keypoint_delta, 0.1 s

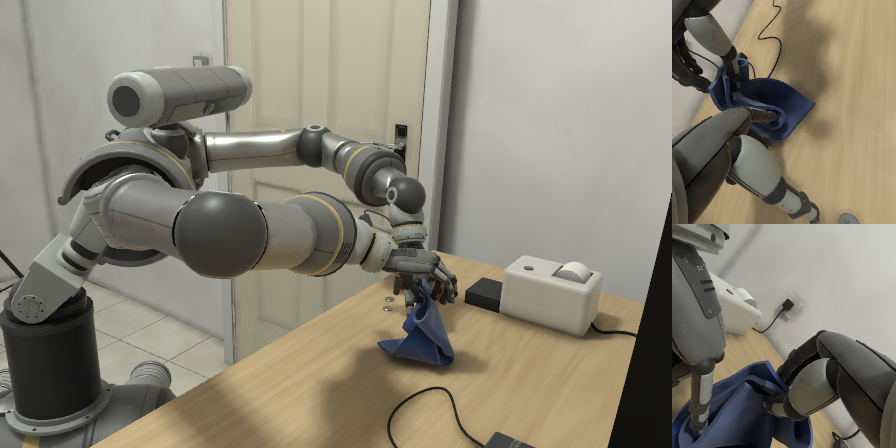R 174 392 848, 47 88 -1, 88 -47 -2, 11, tips 14 18 105, 17 37 99, 3 48 105, -11 60 102, -23 64 92. L 138 457 952, -3 99 14, -19 -14 97, 68, tips 13 10 103, 20 -108 94, 5 -34 54, -8 -32 49, -16 -28 50. Camera 500, 1 30 95, 100 -3 0

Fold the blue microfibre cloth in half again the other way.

R500500500504498500496502500t500501500i500500500m501500500r500501501 L500500500500500503502502494t501501500i500498498m500500500r500500501l499497496
